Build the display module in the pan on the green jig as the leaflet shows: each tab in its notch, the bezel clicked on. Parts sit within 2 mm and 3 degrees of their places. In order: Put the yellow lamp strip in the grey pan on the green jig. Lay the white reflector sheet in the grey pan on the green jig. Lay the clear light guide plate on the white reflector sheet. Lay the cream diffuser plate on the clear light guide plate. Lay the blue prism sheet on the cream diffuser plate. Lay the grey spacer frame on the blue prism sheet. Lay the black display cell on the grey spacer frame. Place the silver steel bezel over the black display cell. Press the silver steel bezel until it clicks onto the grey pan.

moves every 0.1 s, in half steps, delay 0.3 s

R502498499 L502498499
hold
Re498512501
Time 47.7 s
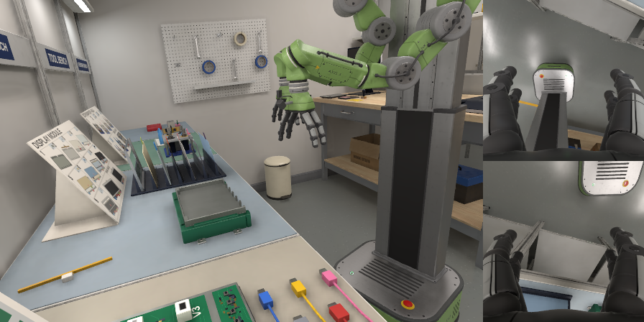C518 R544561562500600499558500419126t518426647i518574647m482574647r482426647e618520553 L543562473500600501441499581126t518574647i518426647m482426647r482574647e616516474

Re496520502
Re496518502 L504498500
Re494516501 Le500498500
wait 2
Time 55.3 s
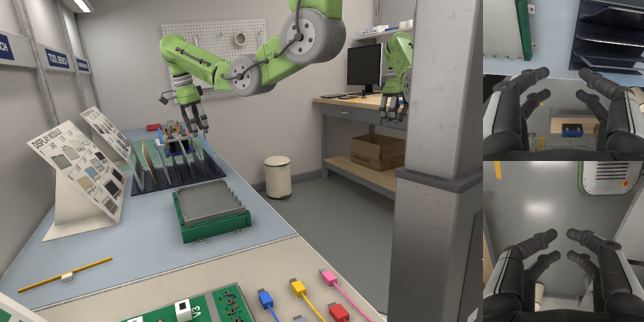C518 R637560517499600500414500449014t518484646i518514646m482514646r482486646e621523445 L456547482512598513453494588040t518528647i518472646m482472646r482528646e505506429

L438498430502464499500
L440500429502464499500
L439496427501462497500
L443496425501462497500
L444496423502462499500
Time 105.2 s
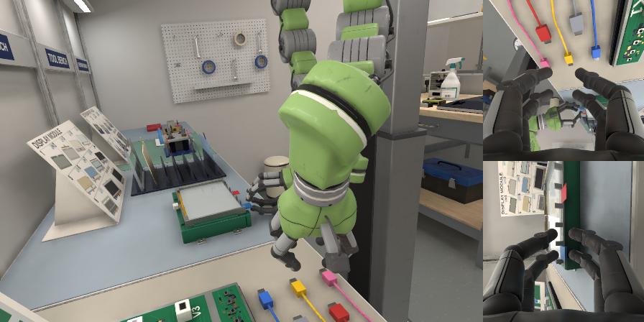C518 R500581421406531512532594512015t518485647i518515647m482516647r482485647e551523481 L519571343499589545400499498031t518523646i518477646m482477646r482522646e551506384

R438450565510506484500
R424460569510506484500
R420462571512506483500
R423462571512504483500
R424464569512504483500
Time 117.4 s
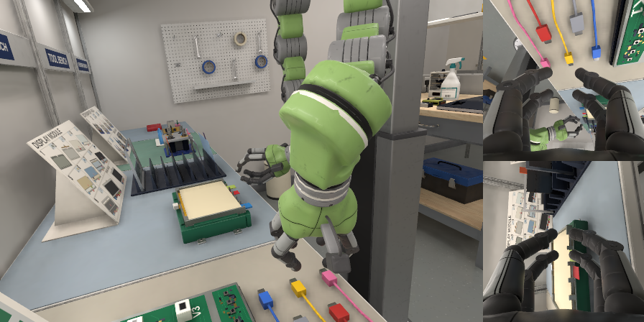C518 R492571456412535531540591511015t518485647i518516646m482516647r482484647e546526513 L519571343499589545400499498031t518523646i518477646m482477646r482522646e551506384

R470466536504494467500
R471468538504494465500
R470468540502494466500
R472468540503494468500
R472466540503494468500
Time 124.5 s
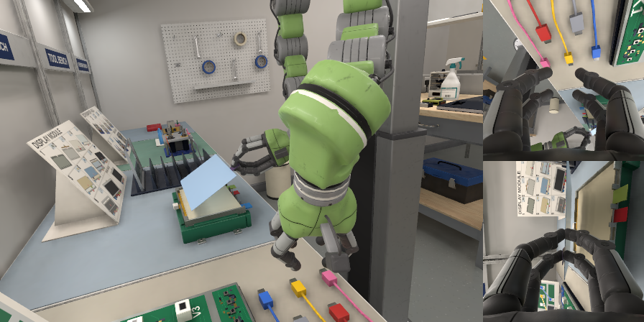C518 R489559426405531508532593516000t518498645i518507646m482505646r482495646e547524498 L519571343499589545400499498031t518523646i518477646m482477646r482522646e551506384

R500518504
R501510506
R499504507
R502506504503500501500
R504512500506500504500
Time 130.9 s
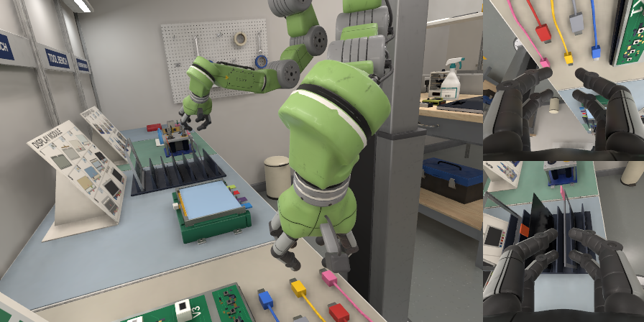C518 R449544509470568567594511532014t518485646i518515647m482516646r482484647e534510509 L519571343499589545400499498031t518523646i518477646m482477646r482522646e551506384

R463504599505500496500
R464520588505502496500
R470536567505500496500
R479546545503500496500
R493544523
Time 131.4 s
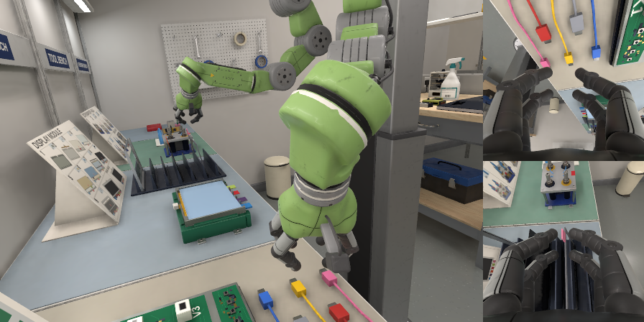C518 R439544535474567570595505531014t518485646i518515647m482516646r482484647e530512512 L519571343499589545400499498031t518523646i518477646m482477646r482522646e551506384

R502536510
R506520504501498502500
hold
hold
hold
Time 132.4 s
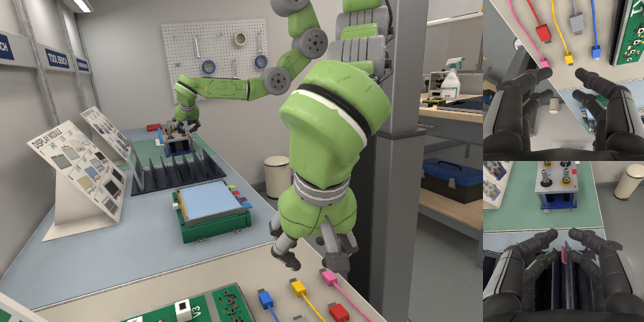C518 R436555543475566571595502531010t518487646i518513647m482514646r482487647e528514513 L519571343499589545400499498031t518523646i518477646m482477646r482522646e551506384

Rt500505500i500495500m500495500r500506500
Rt500504500i500495500m500495500
Rt500506497i500489495m500489495r500512494
Rt500516490i500474484m500474484r500527483
R503498501t500526482i500462471m500462471r500539470
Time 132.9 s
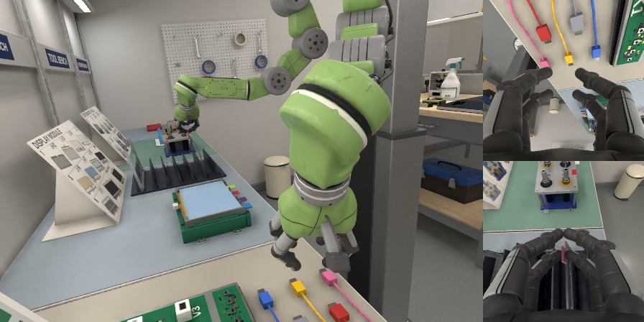C518 R436554543475566571595502531000t518494647i518507648m482508647r482492648e529514513 L519571343499589545400499498031t518523646i518477646m482477646r482522646e551506384

R513484500t500528479i500460467m500459467r500542466
R522470496t500528481m500460469
R530458484t500527481m500460469r500541467
R536450468
R536448441498502501500
R534452418498502501500
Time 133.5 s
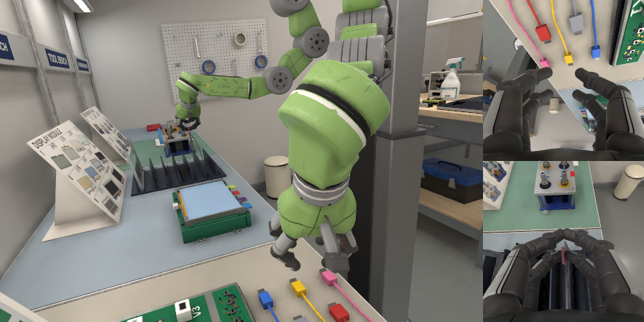C518 R439550542475566571595502531000t518496645i518505646m482506645r482494646e532513513 L519571343499589545400499498031t518523646i518477646m482477646r482522646e551506384

R534454407499500503500
R535458404
R536470403
R535482402498502501500
R536492403496502506500
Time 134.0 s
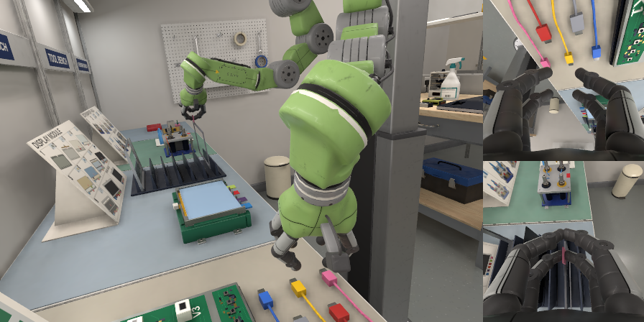C518 R448537522473566570595505532000t518496645i518505646m482506645r482494646e535508511 L519571343499589545400499498031t518523646i518477646m482477646r482522646e551506384

R537496410494502511500
R535500433490500520500
R532506456485500529500
R530512466483500534500
R530518461484500536500
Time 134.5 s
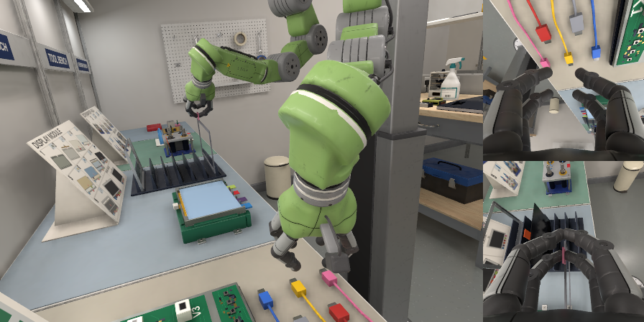C518 R458533497469566568594512531000t518496645i518505646m482506645r482494646e536504506 L519571343499589545400499498031t518523646i518477646m482477646r482522646e551506384

R532522454485500534500
R531524448485500534500
R532526445486500535500
R533530447485500534500
R530534451487500533500e507516501
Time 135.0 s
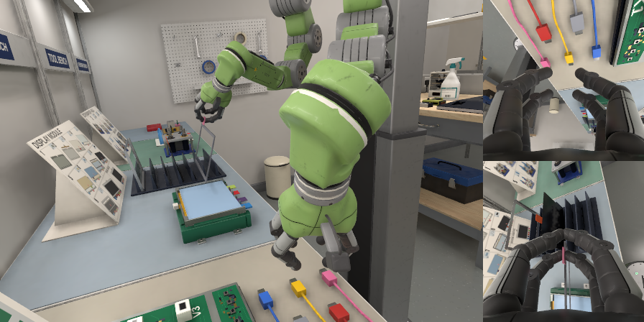C518 R465537484448562559585546527000t518496645i518505646m482506645r482494646e543512511 L519571344499589545400499498031t518523646i518477646m482477646r482522646e551506384

R528538456487500533500
R527540463486498531500
R527542468488498530500
R524544471489500529500
R522544472489500529500
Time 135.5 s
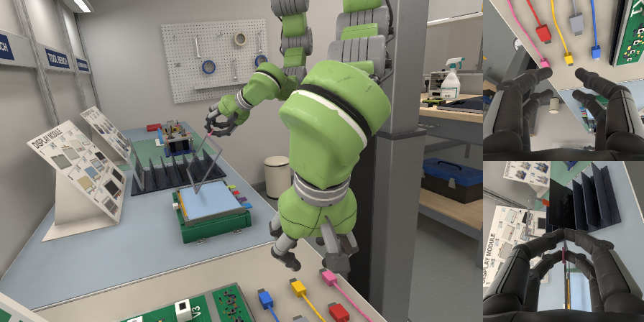C518 R472545470430549552565573520000t518496645i518505646m482506645r482494646e544518511 L519571343499589545400499498031t518523646i518477646m482477646r482522646e551506384

R520542473489498527500
R519538475490498525500
R516530482491498519500
R514522487493498514500
R508510494495500509500
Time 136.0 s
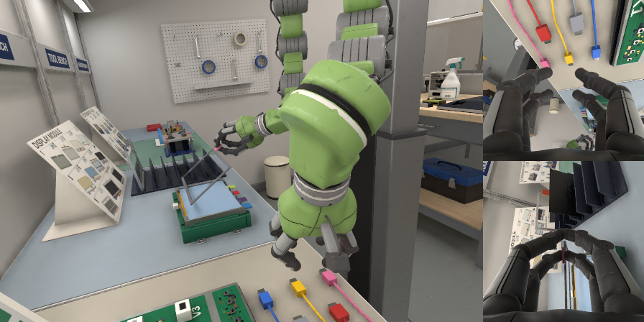C518 R478556461418532547543590512000t518496645i518505646m482506645r482494646e544523507 L519571343499589545400499498031t518523646i518477646m482477646r482522646e551506384

hold
hold
hold
hold
R501500502
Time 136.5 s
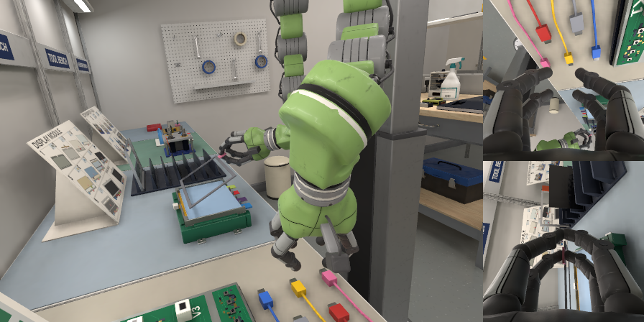C518 R480559458415526546533594509000t518496645i518505646m482506645r482494646e544524504 L519571343499589545400499498031t518523646i518477646m482477646r482522646e551506384

R499504503503500501500
R498508501507500501500
R500508500507500501500
R500510500507500501500
R501514502
R501516502
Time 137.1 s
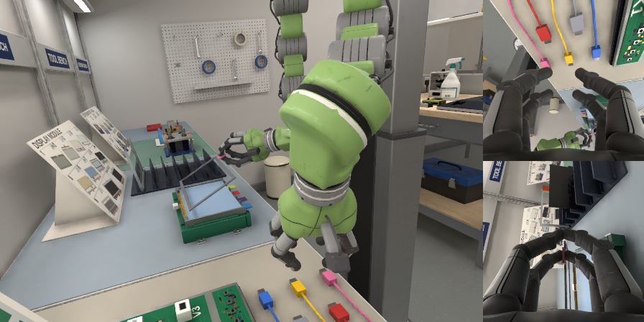C518 R480561458415524546533594512000t518496645i518505646m482506645r482494646e544524503 L519571343499589545400499498031t518523646i518477646m482477646r482522646e551506384

R502510499
R504506498
R503508501496498500500
R503516505493500499500
R506524508493500499500
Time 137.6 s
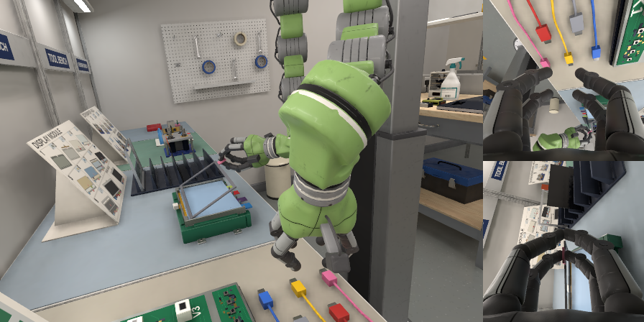C518 R479564458415523547533593514000t518496645i518505646m482506645r482494646e544524501 L519571343499589545400499498031t518523646i518477646m482477646r482522646e551506384

R511532508
R512542507
R512552507
R509546505
R506536504
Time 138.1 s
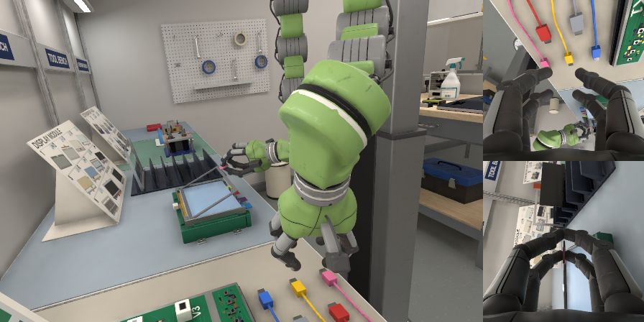C518 R481570458415525546533594511000t518496645i518505646m482507645r482495646e544526500 L519571343499589545400499498031t518523646i518477646m482477646r482522646e551506384

R504520503r500540468
hold
Rm500459468
hold
hold
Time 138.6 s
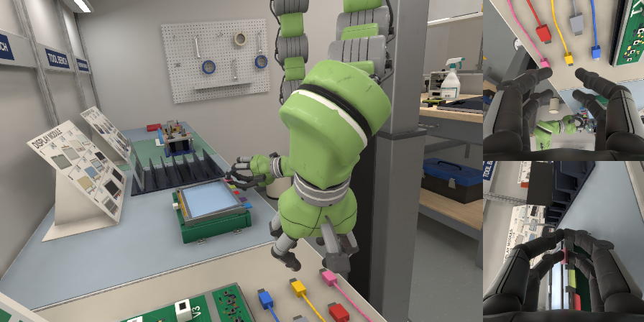C518 R482580459415524546533594511000t518496645i518505646m482507646r482495645e544527497 L519571343499589545400499498031t518523646i518477646m482477646r482522646e551506384

R502502504
R502506504
R501510502
R501510502
hold
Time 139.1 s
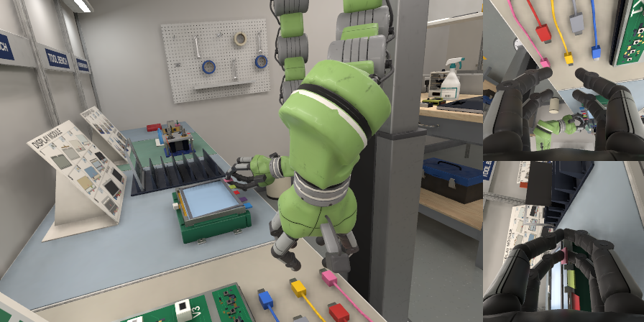C518 R482580459415525546533594511000t518496645i518505646m482507646r482495646e544527497 L519571343499589545400499498031t518523646i518477646m482477646r482522646e551506384

R502502504
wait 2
Rt500524484i500464472m500462472r500537472
Rt500511493i500480487m500478486r500521487
Rt500495500i500502498m500499497r500499498
Rt500489502i500510501m500508500r500490501
Ri500510502m500509501r500489502
R503498501m500508501r500489502
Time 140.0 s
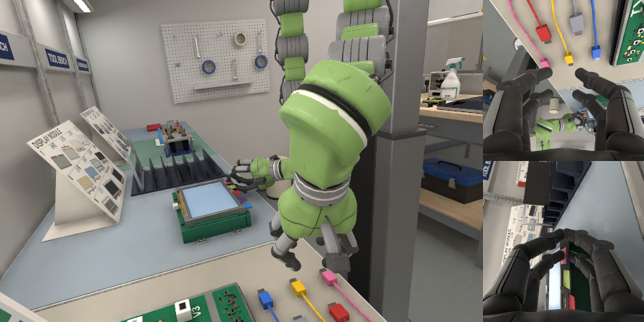C518 R482582459415524546533594511000t518495645i518505645m482508646r482494645e544527497 L519571343499589545400499498031t518523646i518477646m482477646r482522646e551506384

Rm500503501r500496501
Rr500501500
Rm500499500r500502500
hold
R510498502
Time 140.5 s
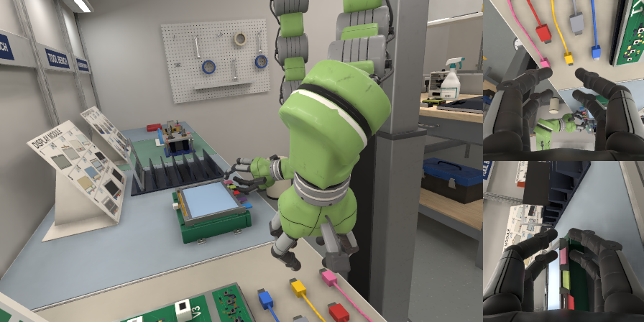C518 R482582459415525546533594511014t518484647i518515647m482517647r482484647e544527497 L519571343499589545400499498031t518523646i518477646m482477646r482522646e551506384

R526494503
R537484507
R536466512
R523446520500500496500
R503428530501500488500
R476424538502498481500
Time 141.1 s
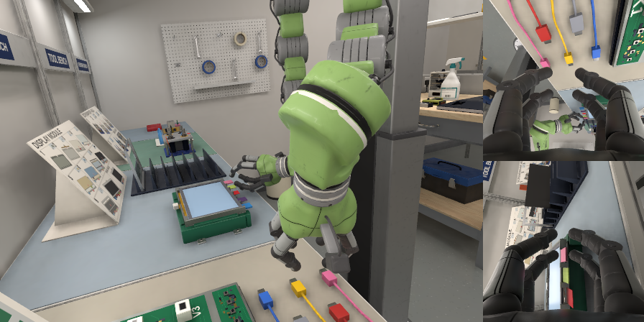C518 R489578460415525545533594511015t518484647i518515647m482516647r482484647e546527501 L519571343499589545400499498031t518523646i518477646m482477646r482522646e551506384

R450434544503496474500
R434442549503494470500
R429444551503494468500
R428444549503494468500
R430446548503494468500
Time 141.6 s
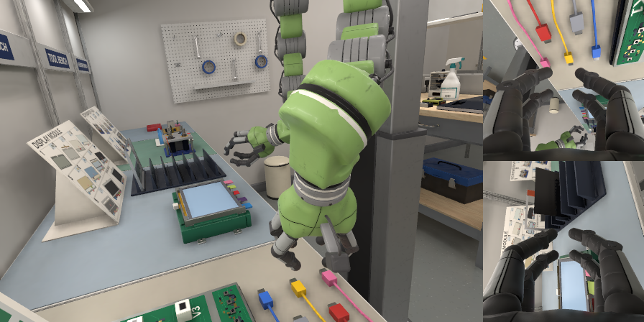C518 R481561470420543543552584514015t518484647i518515647m482516647r482484647e546523519 L519571344499589545400499498031t518523646i518477646m482477646r482522646e551506384

R428450549503494468500
R426454550503492468500
R425460548502492466500
R425470548504494465500
R425478548504494465500
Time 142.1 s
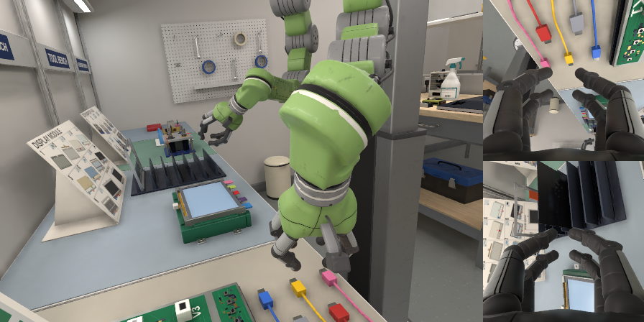C518 R461549482435565540575563519015t518484647i518515647m482516647r482484647e549519520 L519571343499589545400499498031t518523646i518477646m482477646r482522646e551506384

R426482550502494466500
R428484549502494466500
R428484549502492466500
R430486548502492466500
R430486548502494466500
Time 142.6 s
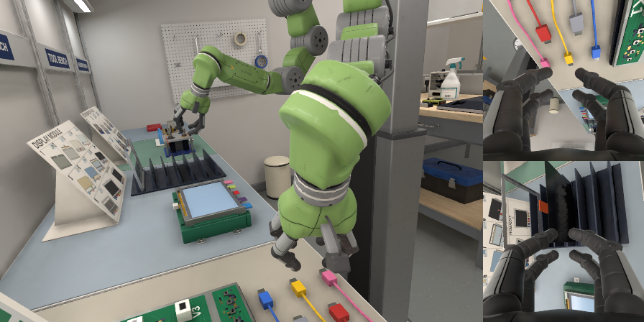C518 R442545494458582539591534525015t518484647i518515647m482516647r482484647e534514509 L519571343499589545400499498031t518523646i518477646m482477646r482522646e551506384

R433496551502494471500
R441514554502496477500
R458530551501498484500
R477540540501498493500
R493542528
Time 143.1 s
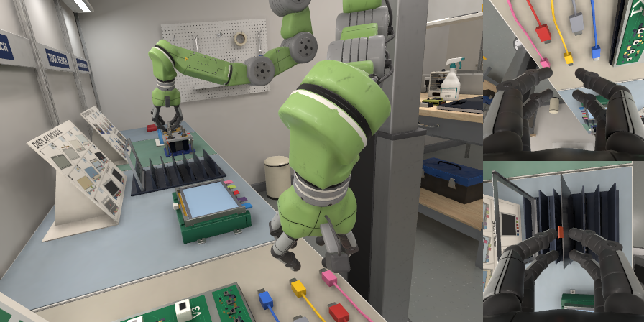C518 R424545507482590539595505531015t518484647i518515647m482516647r482484647e509503505 L519571343499589545400499498031t518523646i518477646m482477646r482522646e551506384

R504536514500500500500
R507524506
hold
hold
R501500502
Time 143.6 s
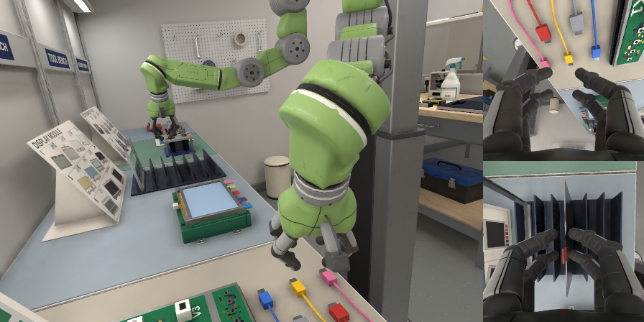C518 R421555513486591539595501531015t518484647i518515647m482516647r482484647e506505507 L519571344499589545400499498031t518523646i518477646m482477646r482522646e551506384

hold
R503500501t500506500i500495500m500495500r500506500
R503502501
R502502499t500506500i500494500m500495500r500506500
R502500499t500506500i500494500m500495500r500506500
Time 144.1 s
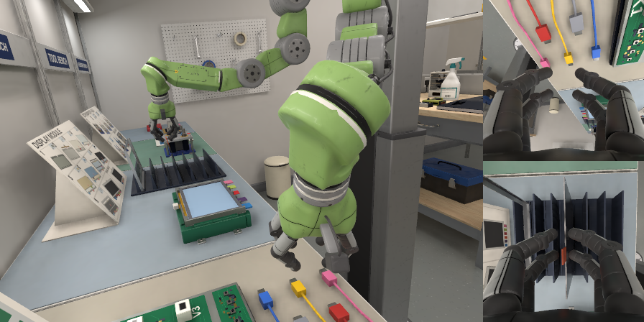C518 R421555513486591539595501531013t518486647i518514647m482515647r482486647e506506507 L519571343499589545400499498031t518523646i518477646m482477646r482522646e551506384

R503500501t500505500i500494500m500495500r500506500
Rt500504500i500495500m500495500
Rt500502499i500497499m500498499r500503499
Rt500509495i500486493m500487494r500514493
Rt500520488i500472482m500473483r500529482
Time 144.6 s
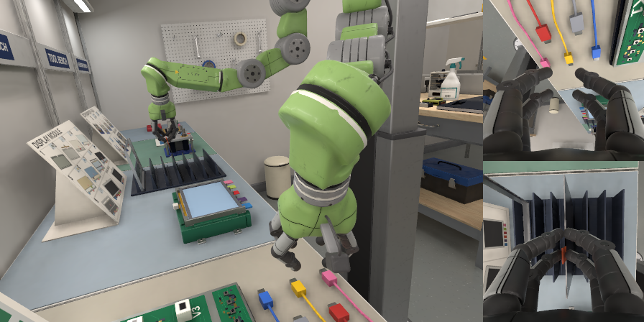C518 R422556513486591539595501531000t518494647i518507647m482509647r482493648e506506507 L519571343499589545400499498031t518523646i518477646m482477646r482522646e551506384

Rt500529480i500460469m500460470r500541468
R507490501t500530479i500458466m500459468r500542466
R515476499499500503500
R525462493499500507500
R537452485499500512500
R546452472495500518500
R551458458490500527500
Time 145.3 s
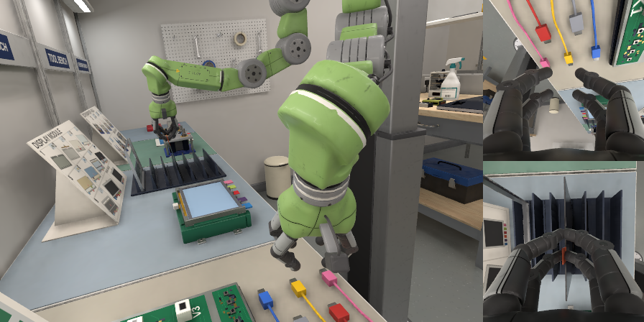C518 R423553512485591539595502531000t518496645i518505646m482507645r482495646e510506507 L518571343499589545400499498031t518523646i518477646m482477646r482522646e551506384

R554466441490500531500e575516505
R554472426491502528500
R550482414494500520500
R542492405497500512500
R535498402500500509500
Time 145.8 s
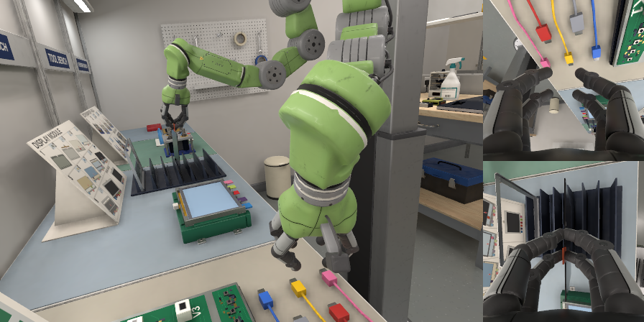C518 R436541500465587533592525531000t518496645i518505646m482507645r482495646e529510508 L519571343499589545400499498031t518523646i518477646m482477646r482522646e551506384

R531500401499500507500
R537502405497500508500
R547500407497498512500
R557500414497498521500
R565500423496498529500
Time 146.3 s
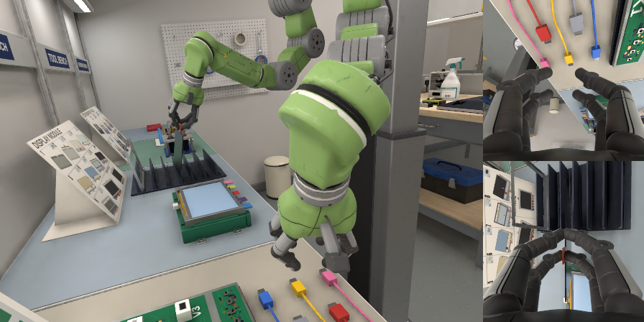C518 R446539474455583532588537530000t518496645i518505646m482507645r482495646e531510503 L519571343499589545400499498031t518523646i518477646m482477646r482522646e551506384

R568504433494496534500
R565506441494496534500
R559510448494498534500
R554516455492498535500
R550524461493498532500
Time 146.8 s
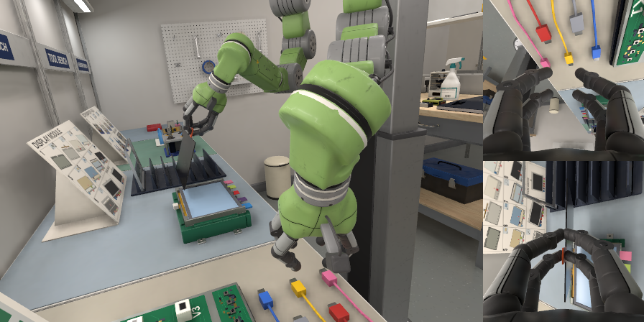C518 R461539452435571528576558530000t518496645i518505646m482507645r482495646e539515502 L519571343499589545400499498031t518523646i518477646m482477646r482522646e551506384

R547528469492500530500
R545530472492500530500
R545534474492500530500
R542536476491500528500
R536534479493498528500
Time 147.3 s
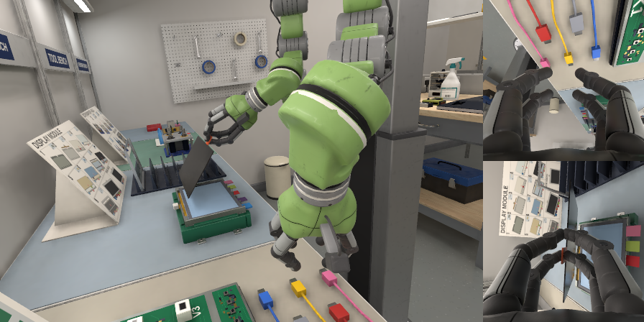C518 R475544440416549523554580526000t518496645i518505646m482506645r482495646e544520502 L519571343499589545400499498031t518523646i518477646m482477646r482522646e551506384

R530528484493498523500
R524522489495500518500
R514512493496500511500
R508504498
hold
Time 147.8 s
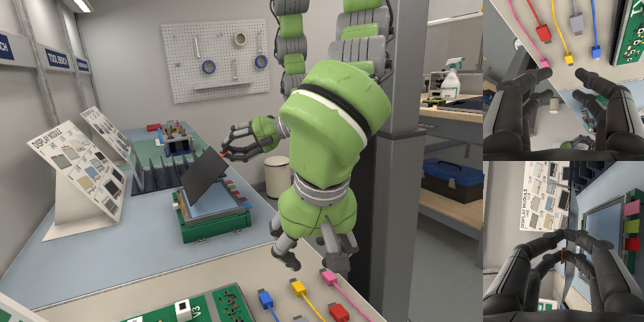C518 R484552434406529520533592521000t518496645i518505646m482506645r482495646e546523498 L519571343499589545400499498031t518523646i518477646m482477646r482522646e551506384

hold
hold
hold
hold
R496508502
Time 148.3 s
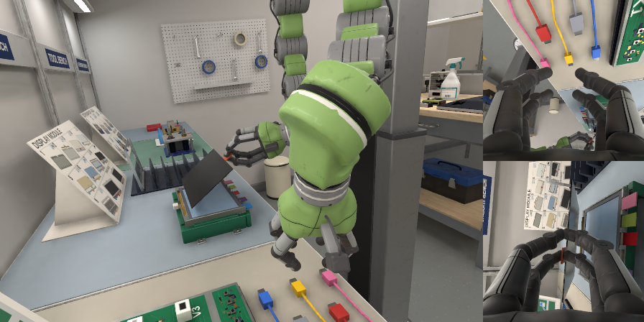C518 R485553433406527520530593520000t518496645i518505646m482506645r482495646e546523498 L519571343499589545400499498031t518523646i518477646m482477646r482522646e551506384

R492518502498500501500
R492522502
R494520501498498501500
R498514501
R502512504
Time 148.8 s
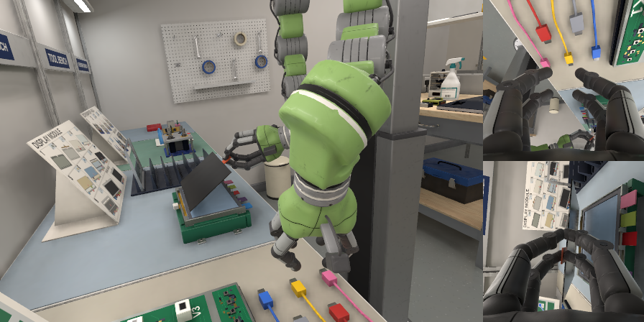C518 R484557433406527520530593519000t518496645i518505646m482506645r482495646e546523497 L519571343499589545400499498031t518523646i518477646m482477646r482522646e551506384

R503506505
R500502504
R501502502501500502500
R504506500
R510516502
